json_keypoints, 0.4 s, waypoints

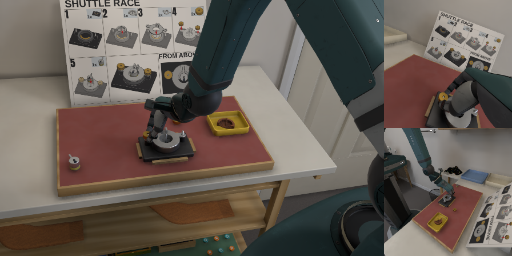R 611 38 76, 16 34 -93, 90 -43 0, 7, tips 14 31 124, 15 62 125, 7 45 63. Base. Camera -46 398 689, 63 -47 -62, -53 -84 9
{"arm": {"points": [591.1, -2.5, 187.7, 598.8, 43.5, 76.4, 623.0, 32.0, 76.5], "thumb": [14.3, 31.5, 123.8], "index": [15.4, 61.8, 124.9], "middle": [7.0, 44.8, 63.1]}, "base": [0.0, 0.0, 0.000]}

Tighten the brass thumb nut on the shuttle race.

{"arm": {"points": [592.6, -0.8, 188.0, 603.5, 44.2, 76.9, 621.6, 35.6, 76.9], "thumb": [14.3, 30.4, 123.8], "index": [15.3, 62.9, 125.0], "middle": [6.9, 44.8, 63.1]}, "base": [0.1, 0.0, 0.000]}
